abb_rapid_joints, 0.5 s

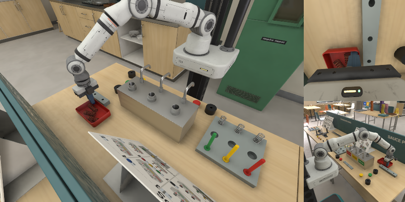R joints 24 67 61 0 52 66, 696 -287 32, 0 0 -100, -100 0 0, 0. Torso joints 580. Base. Camera 903 322 556, -55 -46 -70, -63 78 -2
MoveAbsJ [24.3,66.9,61.0,0.1,52.1,65.7], vmax, fine, tool0;
g_MoveTo 0.0;
Set_torso [580.2];
Set_base [0.0,0.0,0.0];

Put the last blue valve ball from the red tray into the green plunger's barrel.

MoveAbsJ [21.3,63.1,66.7,0.0,50.4,68.7], vmax, fine, tool0;
g_MoveTo 26.0;
Set_base [-0.1,0.0,0.0];
